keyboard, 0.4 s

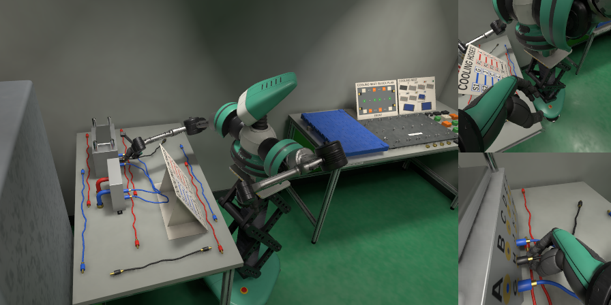R -512 1184 1620, -58 81 -6, 14 17 98, 2, tips 11 34 124, 25 50 126, 7 52 127, -10 42 60, -22 41 54. L 177 950 1009, 40 92 3, 28 -9 -96, 29, tips 15 -25 124, 24 -69 125, 7 -68 125, -10 -40 66, -21 -39 60. Base. Camera 2093, 4 56 83, 100 -8 0

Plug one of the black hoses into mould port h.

R> d12 w6 x2 thumb 1 2 -1 middle -1 -1 0 B 0 0 0.1
